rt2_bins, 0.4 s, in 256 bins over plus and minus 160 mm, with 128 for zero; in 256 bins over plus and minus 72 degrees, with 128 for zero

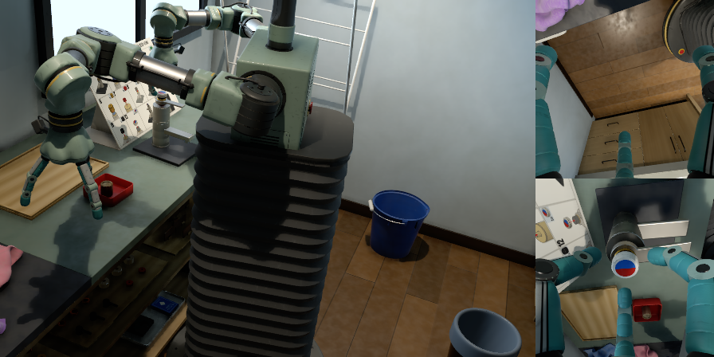R 431 -375 1019, 0 0 -100, -60 80 0, 56, tips 0 -36 147, 31 18 147, -31 18 146. L 348 492 1138, 0 0 -100, 0 -100 0, 142, tips 0 82 147, 71 -41 147, -71 -41 147. Base. Camera -110 1422 1786, 7 -86 -50, -98 -15 11

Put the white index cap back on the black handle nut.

0 92 120 168 128 128 128 94 128 120 128 135 132 128 121 132 128 128 128 128 128 128 128 0 128 128 128 128 128 128 128 128 128 128 128 128
